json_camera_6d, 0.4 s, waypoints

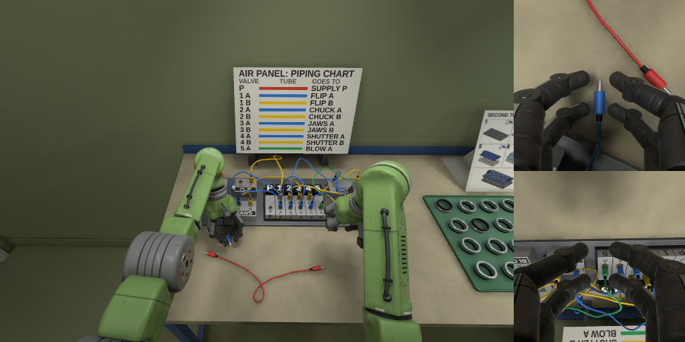R 227 137 678, -1 44 90, -100 0 -1, 19, tips 18 -18 146, 18 18 146, -18 17 147, -18 -17 147. L -89 209 789, 18 91 38, -91 30 -29, 18, tips 18 17 146, 18 -17 146, -18 -17 147, -18 17 146. Base. Head 0 46. Camera 742, 0 -70 -72
{"right": {"position": [0.227, 0.137, 0.678], "rotation": [0.002, 0.898, -0.440, -1.000, -0.001, -0.007], "gripper": 0.019, "thumb": [0.018, -0.018, 0.146], "index": [0.018, 0.018, 0.146], "middle": [-0.018, 0.017, 0.147], "ring": [-0.018, -0.017, 0.147]}, "left": {"position": [-0.089, 0.209, 0.789], "rotation": [0.373, 0.292, -0.880, -0.911, 0.296, -0.288], "gripper": 0.018, "thumb": [0.018, 0.017, 0.146], "index": [0.018, -0.017, 0.146], "middle": [-0.018, -0.017, 0.147], "ring": [-0.018, 0.017, 0.146]}, "base": [0.000, 0.000, 0.000], "head": [0.000, 0.798]}

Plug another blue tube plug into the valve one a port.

{"right": {"position": [0.227, 0.137, 0.677], "rotation": [-0.001, 0.898, -0.440, -1.000, -0.001, -0.002], "gripper": 0.019, "thumb": [0.018, -0.017, 0.146], "index": [0.018, 0.017, 0.146], "middle": [-0.018, 0.017, 0.147], "ring": [-0.018, -0.018, 0.147]}, "left": {"position": [-0.089, 0.216, 0.796], "rotation": [0.373, 0.295, -0.880, -0.911, 0.296, -0.287], "gripper": 0.018, "thumb": [0.018, 0.016, 0.147], "index": [0.018, -0.017, 0.146], "middle": [-0.018, -0.017, 0.146], "ring": [-0.018, 0.017, 0.146]}, "base": [0.000, 0.000, 0.000], "head": [0.000, 0.807]}
